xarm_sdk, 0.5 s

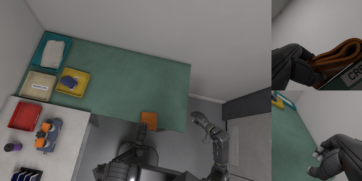R 448 -183 242, 25 24 -94, 67 66 34, 21, tips 13 22 105, 17 56 105, 4 56 105, -11 56 102, -23 58 92. L 365 81 26, 92 -1 -39, -39 1 -92, 7, tips 15 -28 105, 21 -47 106, 3 -48 107, -11 -45 103, -24 -40 92. Base. Camera 217 255 1213, 32 -4 -95, 21 -97 11
right.set_servo_cartesian([447.5, -183.0, 241.8, 159.9, 0.2, 134.6])
right.set_gripper_position(218)
right.move_thumb(12.8, 22.5, 104.6)
right.move_index(17.4, 55.7, 105.3)
right.move_middle(3.7, 55.8, 105.0)
right.move_ring(-10.8, 56.4, 102.3)
right.move_little(-23.3, 57.6, 91.7)
left.set_servo_cartesian([364.9, 80.9, 26.2, -112.8, 0.1, -90.6])
left.set_gripper_position(73)
left.move_thumb(14.8, -27.9, 105.2)
left.move_index(20.9, -46.9, 106.5)
left.move_middle(3.1, -48.1, 107.1)
left.move_ring(-10.8, -45.3, 103.4)
left.move_little(-23.7, -40.4, 91.8)
base.move(0.0, 0.0, 0.0)

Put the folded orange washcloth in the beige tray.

right.set_servo_cartesian([447.3, -183.1, 241.8, 159.9, 0.3, 134.6])
right.set_gripper_position(220)
right.move_thumb(12.9, 22.4, 104.7)
right.move_middle(3.8, 55.6, 104.9)
right.move_little(-23.2, 57.6, 91.7)
left.set_servo_cartesian([380.7, 81.1, 66.2, -120.5, 0.1, -91.6])
left.set_gripper_position(0)
left.move_thumb(15.6, -56.7, 92.0)
left.move_index(16.3, -30.8, 99.4)
left.move_middle(4.0, -37.3, 101.6)
left.move_ring(-10.5, -39.3, 101.0)
left.move_little(-23.5, -41.2, 91.7)
